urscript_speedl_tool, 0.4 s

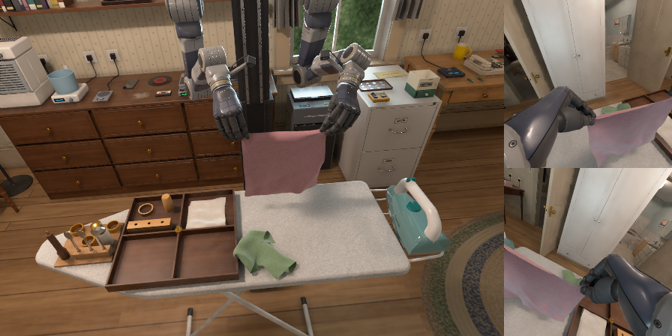R -46 470 716, 27 94 -19, 10 -22 -97, 0, tips 16 42 124, 23 50 126, 4 46 125, -13 47 121, -28 49 109. L 187 471 735, -52 82 -25, -11 22 97, 0, tips 14 -44 125, 23 -50 126, 4 -52 126, -13 -47 121, -27 -49 110. Base. Camera 1649, -3 64 77, 100 5 0

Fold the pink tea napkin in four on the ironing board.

speedl(in_tool([0.048, -0.022, 0.023, 0.01, 0.00, -0.02]), a=5) # right
rq_move(255) # right
set_thumb([0.000, 0.000, 0.000]) # right
set_index([0.000, 0.000, 0.000]) # right
set_middle([0.000, 0.000, 0.000]) # right
set_ring([0.000, 0.000, 0.000]) # right
set_little([0.000, 0.000, 0.000]) # right
speedl(in_tool([-0.051, 0.021, -0.021, -0.02, -0.05, 0.04]), a=5) # left
rq_move(255) # left
set_thumb([0.000, 0.000, 0.000]) # left
set_index([0.000, 0.000, 0.000]) # left
set_middle([0.000, 0.000, 0.000]) # left
set_ring([0.000, 0.000, 0.000]) # left
set_little([0.000, 0.000, 0.000]) # left
set_base([0.000, 0.000, 0.000])
